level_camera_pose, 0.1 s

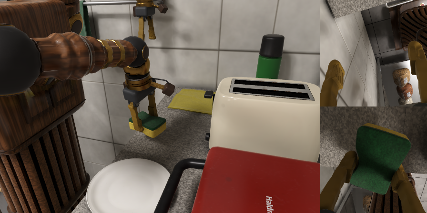R -57 340 594, 6 98 16, -59 17 -79, 52. L -61 182 958, -2 100 0, -34 -1 -94, 100. Camera 430, -2 45 89, 100 5 0
R486585399506598516441517421052 L485546489498600500466499406100

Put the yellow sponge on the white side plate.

R482585380506599516441516421050 L485546489499600500466499406100
